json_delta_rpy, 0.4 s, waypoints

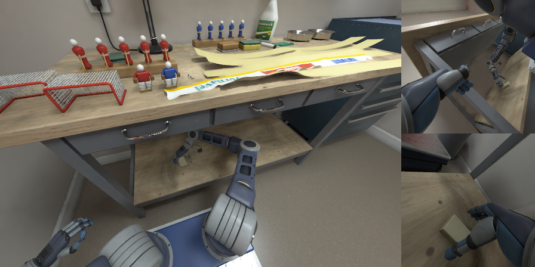R 666 -66 292, -1 3 -100, -19 98 3, 81, tips 13 -11 103, 18 89 104, 3 90 106, -11 90 102. L 354 332 476, 51 -53 -67, -47 48 -74, 0, tips 42 -73 65, 18 -62 105, 3 -62 105, -10 -63 102. Head -18 45. Camera 139 -25 1060, 67 -22 -71, -31 -95 0

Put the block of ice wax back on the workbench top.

{"right": {"position": {"x": 2.1, "y": 0.5, "z": -31.4}, "rotation": {"roll": -0.1, "pitch": 0.1, "yaw": 0.4}, "index": {"index_x": 0.0, "index_y": 0.2, "index_z": 0.0}, "middle": {"middle_x": 0.1, "middle_y": 0.2, "middle_z": 0.2}, "ring": {"ring_x": 0.0, "ring_y": 0.2, "ring_z": 0.0}}, "left": {"position": {"x": -0.3, "y": 0.0, "z": 0.3}, "thumb": {"thumb_x": 0.8, "thumb_y": 0.0, "thumb_z": 0.1}, "index": {"index_x": 0.5, "index_y": 0.3, "index_z": 0.0}, "middle": {"middle_x": 0.0, "middle_y": -0.2, "middle_z": 0.0}}}
